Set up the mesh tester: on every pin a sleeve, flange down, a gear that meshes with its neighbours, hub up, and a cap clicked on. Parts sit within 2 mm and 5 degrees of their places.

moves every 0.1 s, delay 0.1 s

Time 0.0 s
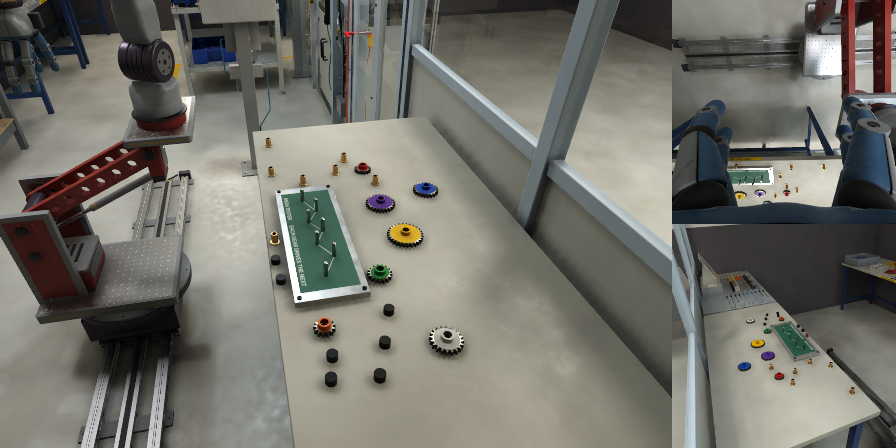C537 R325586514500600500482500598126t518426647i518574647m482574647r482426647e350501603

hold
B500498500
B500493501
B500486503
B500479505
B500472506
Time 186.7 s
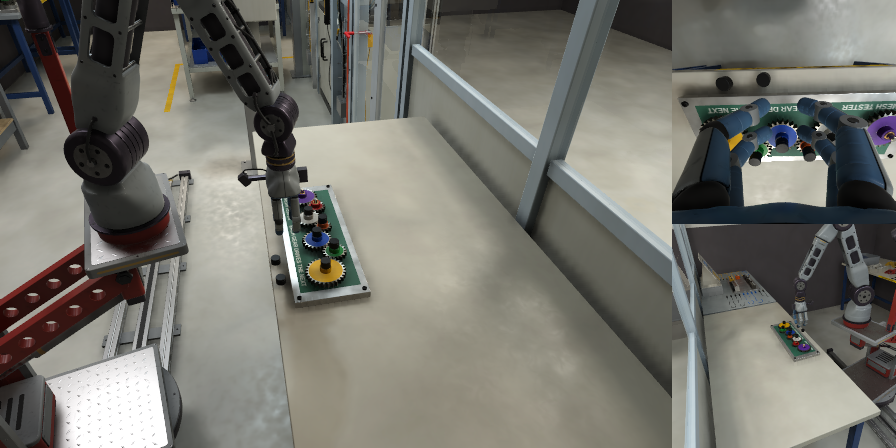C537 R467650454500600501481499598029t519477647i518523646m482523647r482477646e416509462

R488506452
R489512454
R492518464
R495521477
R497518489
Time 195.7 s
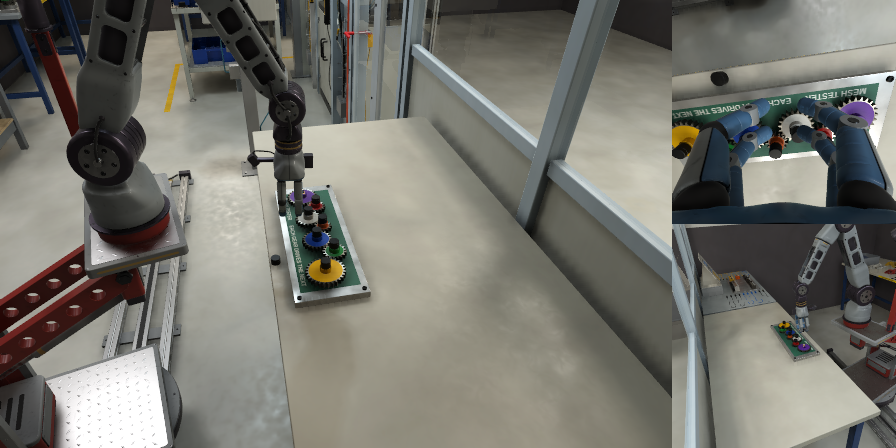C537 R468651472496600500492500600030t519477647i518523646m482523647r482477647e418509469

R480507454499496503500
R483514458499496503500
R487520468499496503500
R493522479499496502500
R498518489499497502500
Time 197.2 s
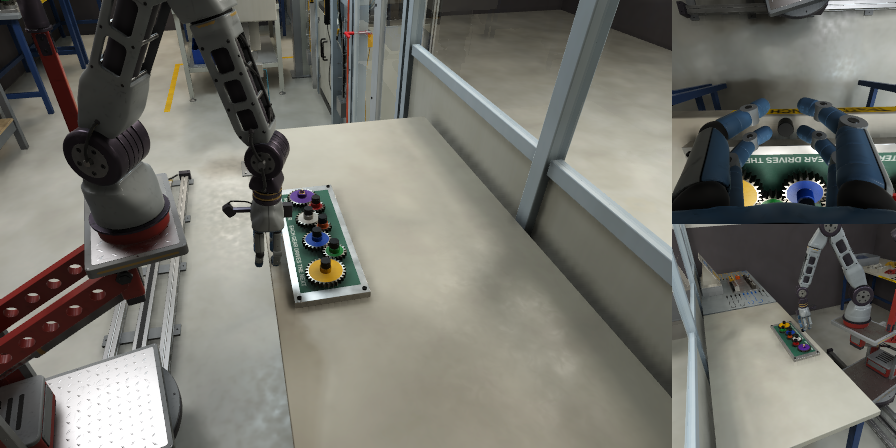C537 R457665446490599498481500598030t519477647i518523646m482523647r482477647e428515455

R501507501
R500503500
R500501500
hold
hold
R500501500t500503500i500497500m500496500r500504500
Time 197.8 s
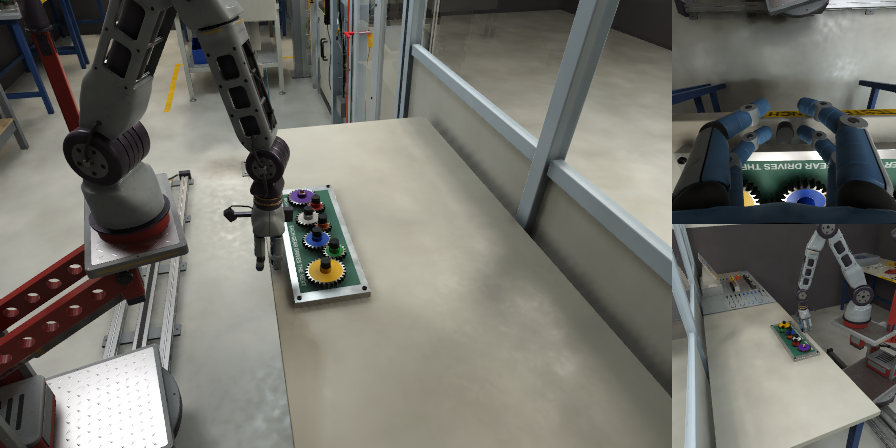C537 R457668446490599498481500598030t519477647i518523646m482523647r482477647e431516455

Rt500505500i500495500m500495500r500505500
Rm500495500r500505500
Rt500505500i500495500m500495500r500505500
Rt500503499i500496499m500495499r500505499
Rt500511496i500484494m500483493r500517493
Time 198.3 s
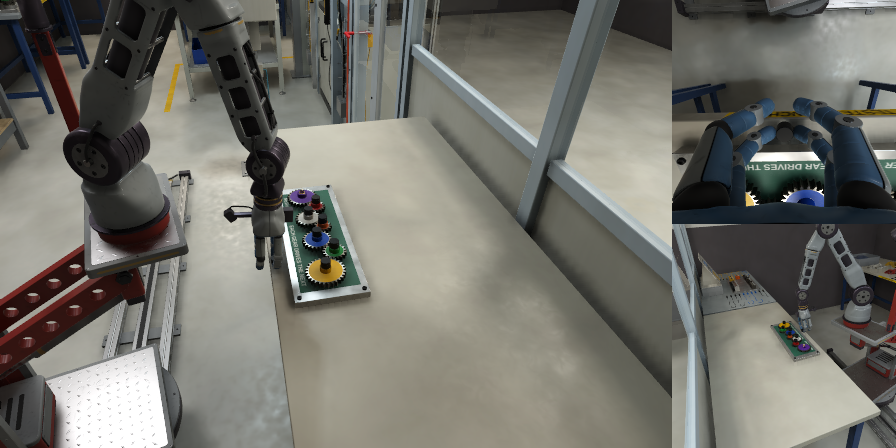C537 R457668446490599498481500598018t519483647i518517646m482518647r482482647e432517455

Rt500518491i500473486m500471485r500529485
R500499500t500517492i500475487m500470485r500529485
R500494501t500508496i500488494m500474488r500525488
R500488502t500505498i500493497m500478490r500522490
R501479507t500504499i500495498m500480492r500520492
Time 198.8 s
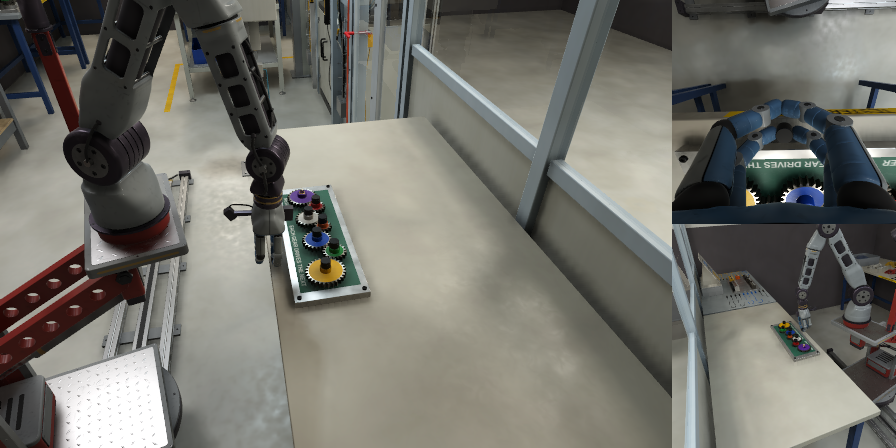C537 R457667446490599498481500598000t519493642i518503641m482516646r482484646e431516455

R502472515t500503499i500496499m500482493r500518493
R506472529t500502499i500498499m500484493r500516493
R509478542500500501500t500493503i500511505m500499501r500501501
R511487550
R511493552m500498501r500502501
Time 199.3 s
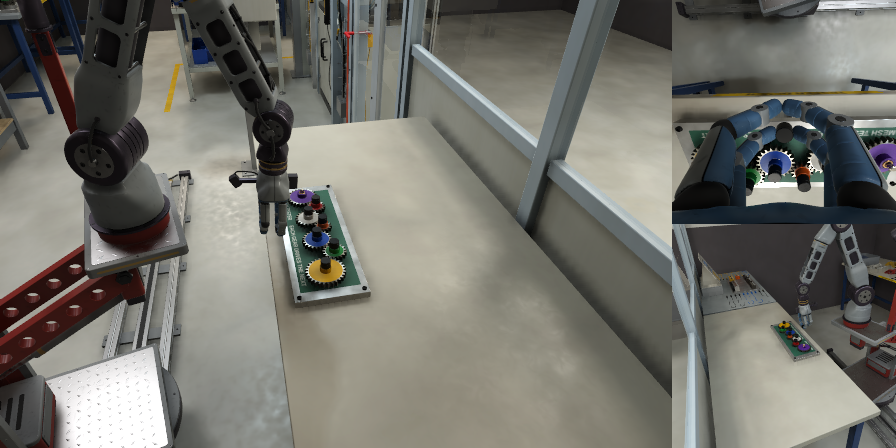C537 R460654461490599498481500598003t519489645i518509644m482517647r482483647e419510464

R512497552m500496500
R513500552r500504499
R513502553m500495499
R511502552r500505498
R509501544m500495498
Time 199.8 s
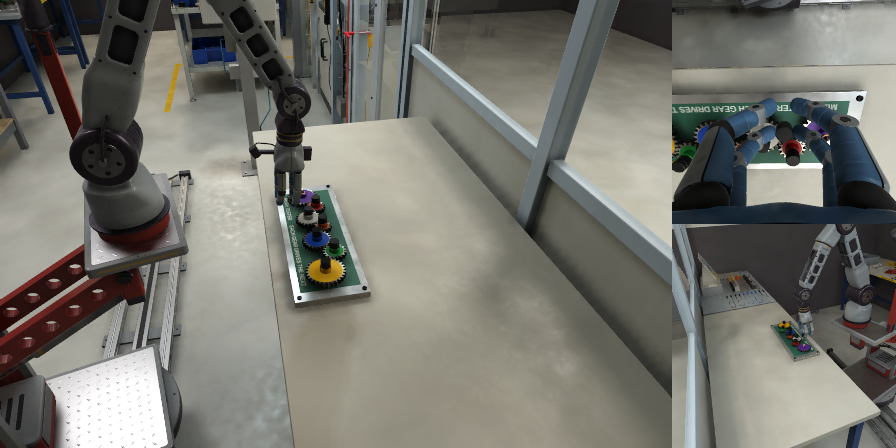C537 R466653489489599497481501598013t519485646i518515646m482517648r482483648e422511477

R507501534r500506498
R506500522m500494497
R504500513r500506498
Rm500493497r500507497
hold
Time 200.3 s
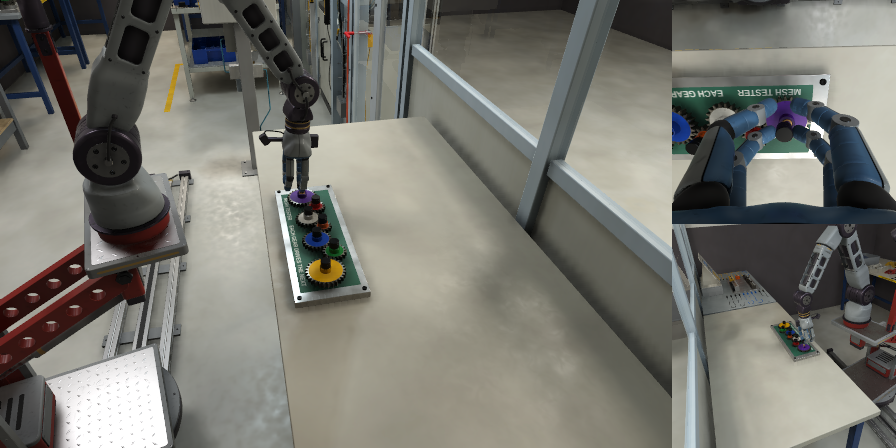C537 R470653503489599498481500598013t519485646i518515646m482517647r482483647e425514485

R500500500
Rm500493498r500508498
Rm500492498
R500502501
R500503501m500491497r500509497
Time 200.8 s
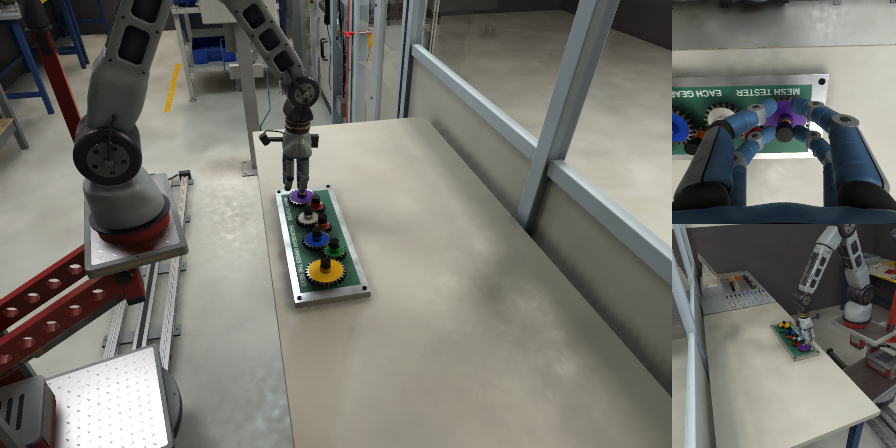C537 R470653503489599498481500598013t519485646i518515646m482517647r482483647e425514485

R500505501
R500506501
R500507501m500491497
R500506500m500490497r500510497
R500504500
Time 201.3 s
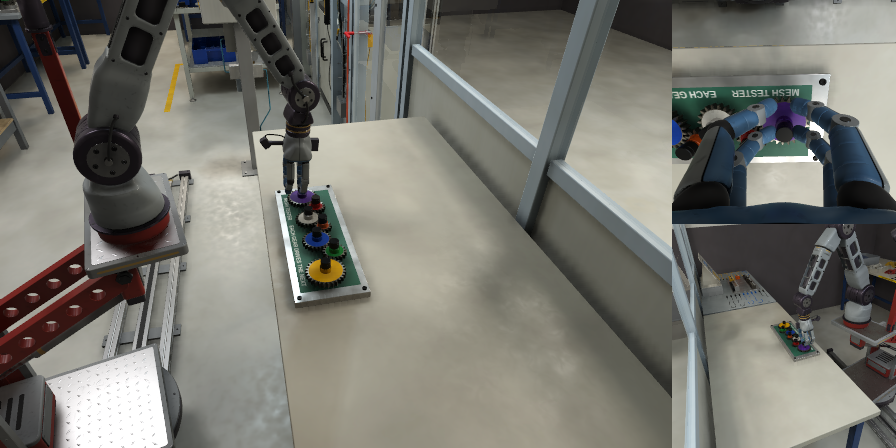C537 R470656503489599498481500598013t519485646i518515646m482517647r482483647e427515486

hold
Rm500489496r500510496
Rr500511496
Rt500501500i500499500m500494498r500506498
Ri500497499
R500501501t500510496i500485494m500482493r500518493
R500503501t500519491i500473486m500469485r500530485
R500505501t500522488i500469481m500463478r500537478
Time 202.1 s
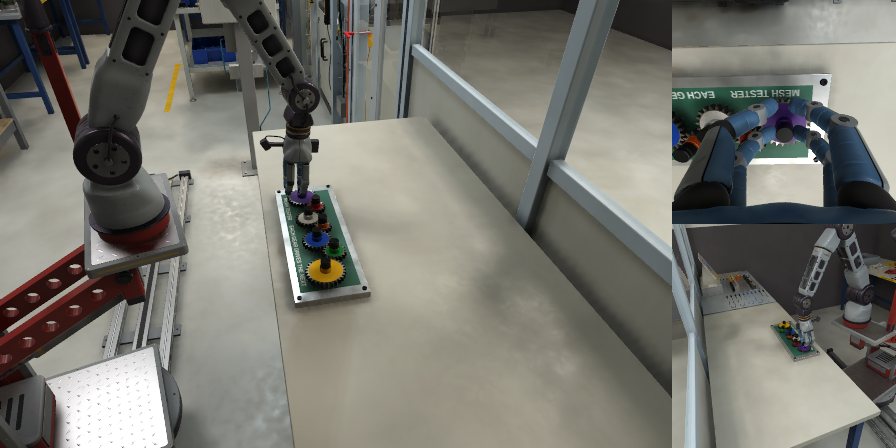C537 R470657503489599498481500598007t519488645i518511645m482517647r482484647e428516486

R500506500t500515492i500479487m500466481r500535481
R500507500t500513493i500482489m500468483r500532483
Rt500512494i500483491m500470485r500531485
R500505500t500511494i500484491m500471485r500530485
Ri500485492m500472486r500529486
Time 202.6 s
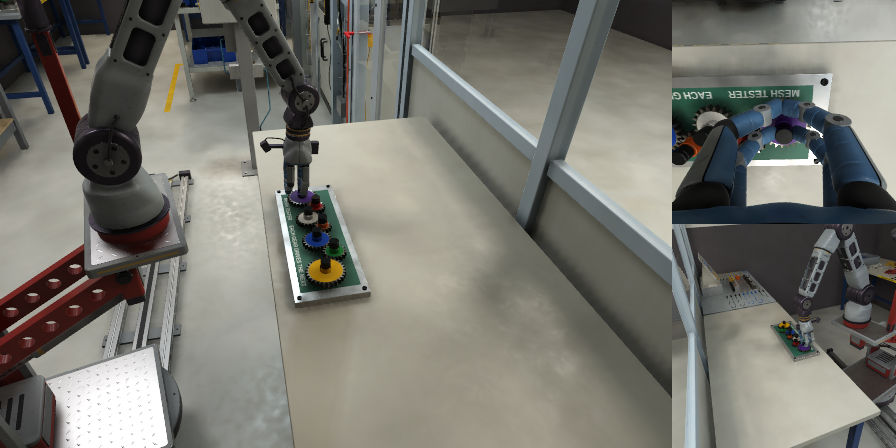C537 R470658503490599498481500598000t519493643i518504642m482515646r482484646e428516486

Rt500510494
Rt500510495i500486492m500473487r500528487
R500503501t500503498i500494497m500481492r500519492
R500502501t500490502i500511502m500499498r500502498
R500500500t500481503i500523504m500511500r500490500
R500499500t500481503i500523504m500513501r500488500
R500498500i500516503m500514502r500488501
R500497501m500506501r500494501
R500495500r500499500
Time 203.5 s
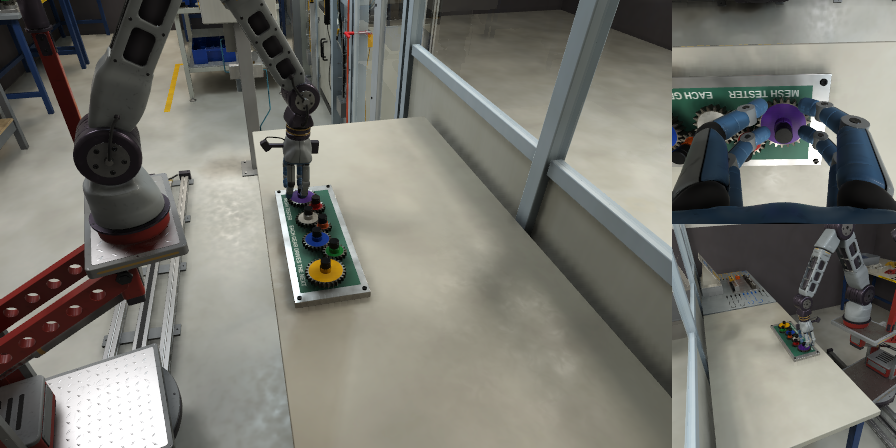C537 R470657504489599498481500598036t519473646i518525646m482527646r482473646e428516486

R500492500m500499500r500501500
R500483500
R501473500
R504462498
R509456496
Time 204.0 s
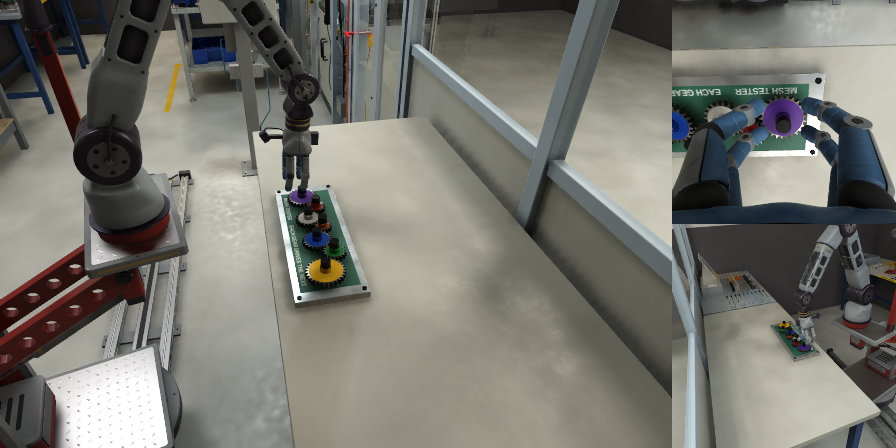C537 R470650504490599498481500598039t519472647i518527647m482528647r482472646e422513484

R515456491
R522463485
R530477479
R535491476
R533499478
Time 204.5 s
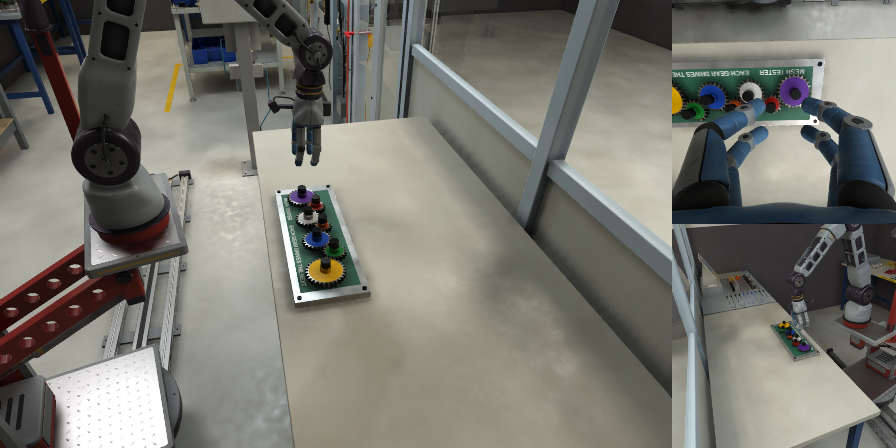C537 R479630497490599498481500598039t519472647i518528647m482528647r482472646e415508478

R526501482
R518501489
R511501494
R505500498
R502500499
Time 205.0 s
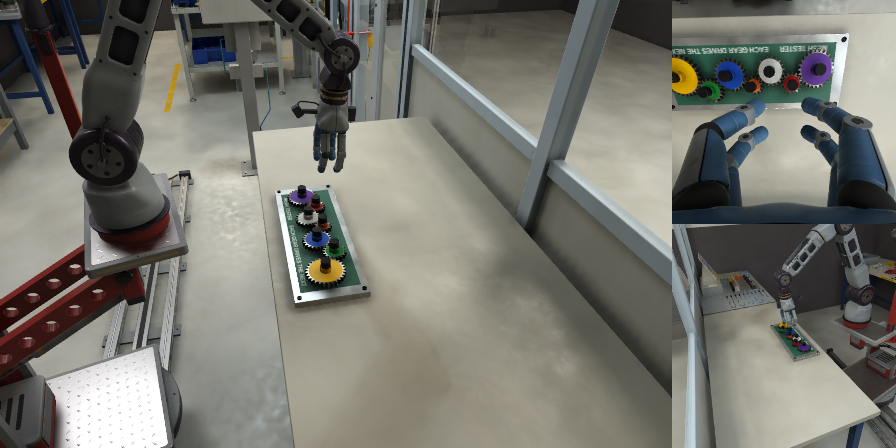C537 R492630489489599498481500598039t519472647i518528647m482528647r482472646e423512476

hold
hold
hold
hold
hold
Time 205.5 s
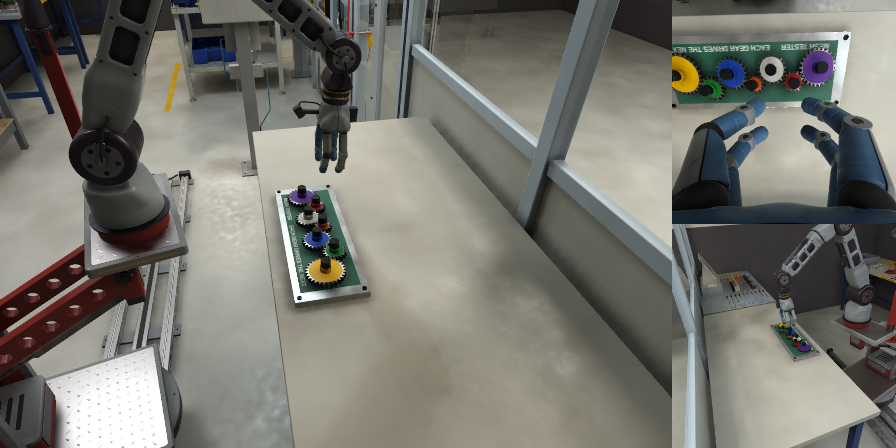C537 R492630489489599498481500598039t519472647i518528647m482528647r482472646e424512476

hold
hold
hold
hold
hold
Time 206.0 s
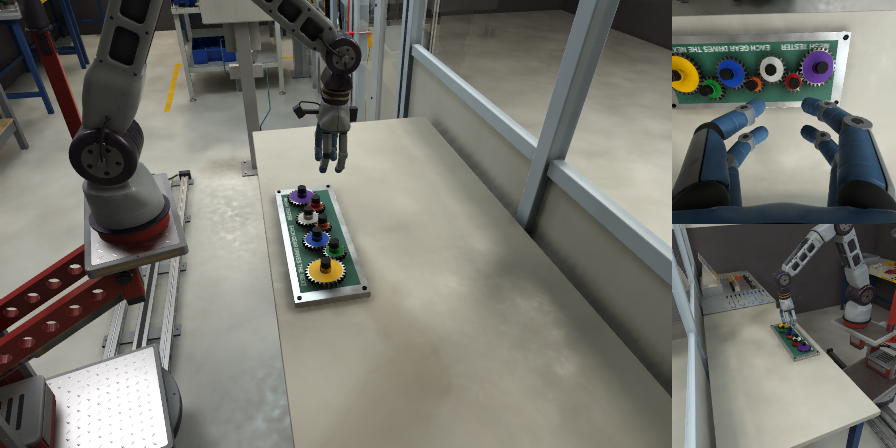C537 R492630489489599498481500598039t519472647i518528647m482528647r482472646e423512476

done
